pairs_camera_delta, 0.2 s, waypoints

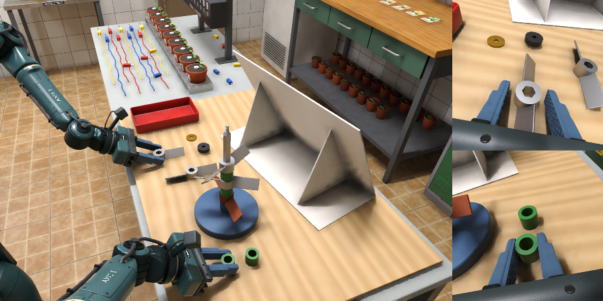R 3 225 714, 79 17 59, 40 58 -71, 26. L -189 11 979, 83 24 50, 26 61 -74, 48. Camera 656, 0 -77 -63

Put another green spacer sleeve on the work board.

R: position x=+0 y=+0 z=+0 grip=+17 | L: position x=+0 y=+0 z=+0 rotation rx=-0.1 ry=+0.0 rz=+0.1
